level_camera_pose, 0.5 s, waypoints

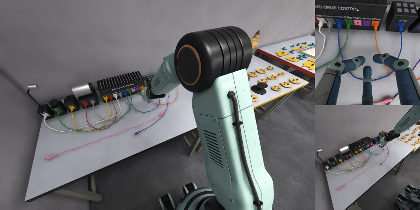R -78 556 580, -28 72 63, 95 31 7, 18, tips 0 -14 147, 19 11 147, -14 8 147. Base. Camera 681, 0 75 67, 100 0 0
R481639395472572563595531507018t500500500i500500500m500500500 B500500500

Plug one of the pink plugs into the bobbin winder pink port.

R498645388485591538583533455018t500499500
